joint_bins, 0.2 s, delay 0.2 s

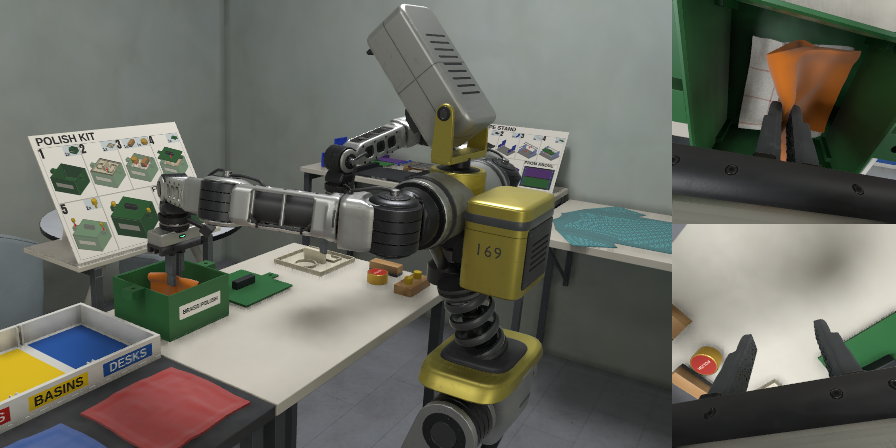R joints 111 34 -109 116 -77 77 -77, 370 -103 148, 0 0 -100, 42 91 0, 60. L joints 92 20 -103 50 -81 80 -151, 605 186 91, 4 -1 -100, 0 100 -1, 7. Torso joints 429. Base. Camera -426 1092 610, 54 -80 -27, -82 -57 4

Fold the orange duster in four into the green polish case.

128 128 128 128 128 128 128 138 133 133 129 130 129 133 125 16 128 128 128 128
